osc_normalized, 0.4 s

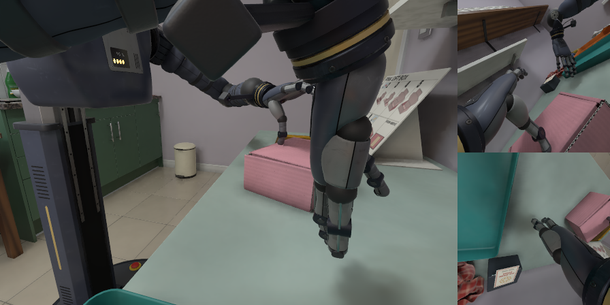R 614 -326 922, 86 -9 -50, -37 56 -74, 33, tips 55 100 81, 27 143 97, 4 153 102, -18 145 98, -29 97 106. L 531 -20 936, 50 -51 -71, -37 61 -70, 96, tips 15 37 105, 21 -130 106, 4 -130 108, -12 -131 104, -30 -124 85. Base. Camera 496 -507 1011, -22 94 -27, 97 24 1

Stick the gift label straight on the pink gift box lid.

[0.124, -0.069, 0.031, -0.270, -0.203, 0.242, 0.31, 0.000, 0.000, 0.000, 0.000, 0.000, 0.000, 0.000, 0.000, 0.000, 0.000, 0.000, 0.000, 0.000, 0.000, 0.000, 0.000, 0.000, 0.000, 0.000, 0.000, 0.000, -1.00, 0.000, 0.000, 0.000, 0.000, 0.000, 0.000, 0.000, 0.000, 0.000, 0.000, 0.000, 0.000, 0.000, 0.000, 0.000, 0.000, 0.000, 0.000]
